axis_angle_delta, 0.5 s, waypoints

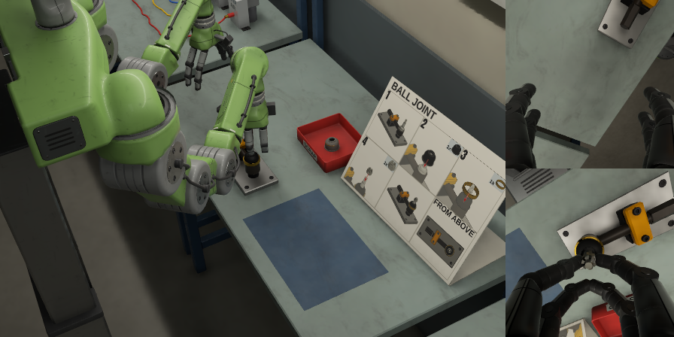R 442 198 109, 0 -1 -100, 42 91 -1, 10, tips 17 -13 145, 18 13 145, -18 4 145, -18 -5 145. L 442 480 181, 0 0 -100, -91 -42 0, 126, tips 18 74 146, 18 -74 146, -18 -74 147, -18 74 147. Base. Camera -70 -1061 1260, 27 69 -67, 90 -43 -8

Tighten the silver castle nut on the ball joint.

right position: 0.1 0.0 0.1; rotation: 0.91 -0.18 0.36 0.3; gripper: 1.6; thumb: 0.0 -0.4 0.0; index: 0.0 0.3 0.0; middle: 0.0 0.3 0.0; ring: 0.0 -0.3 0.0
left position: 0.0 0.1 -0.1; rotation: 0.07 0.14 0.99 0.7; thumb: 0.0 0.0 0.0; index: 0.0 0.0 0.0; middle: 0.0 0.1 0.0; ring: 0.0 0.0 0.0
base: 0.0 0.0 0.0
